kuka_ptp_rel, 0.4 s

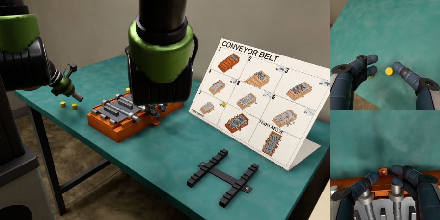R joints -51 14 71 -34 -62 -118, 445 142 909, 0 0 -100, -100 1 0, 24, tips 0 -21 146, 12 20 146, -12 20 147. L joints 65 -19 98 39 -80 10, 323 478 902, 56 45 -70, 24 -89 -38, 27, tips 0 23 146, 12 -21 147, -12 -21 147. Torso joints 812. Base. Camera -155 -415 1379, 65 57 -50, 66 -75 0

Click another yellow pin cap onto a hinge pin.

R: GRIP(24.0)
R: SET_middle({middle_x 0.0, middle_y -1.1, middle_z -1.1})
L: PTP_REL {A1 -0.04, A2 1.11, A3 -5.52, A4 0.63, A5 3.44, A6 -2.83}
L: GRIP(26.6)
